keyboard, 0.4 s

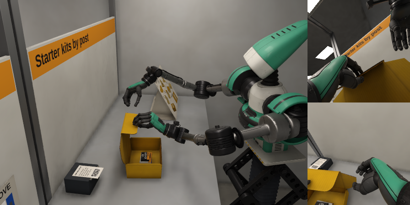R -116 565 1353, -12 81 -57, -98 -1 20, 30, tips 15 25 125, 21 69 126, 4 70 125, -13 70 122, -28 72 109. L -79 587 1174, -96 28 10, 28 96 -3, 7, tips 16 -35 125, 22 -57 126, 5 -57 126, -13 -56 123, -27 -54 109. Base. Camera 809, 0 38 92, 100 0 0

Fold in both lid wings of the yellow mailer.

L> z30 thumb 0 8 0 index 0 -15 -2 middle 0 -15 -2 ring 0 -16 -2 little 0 -12 0
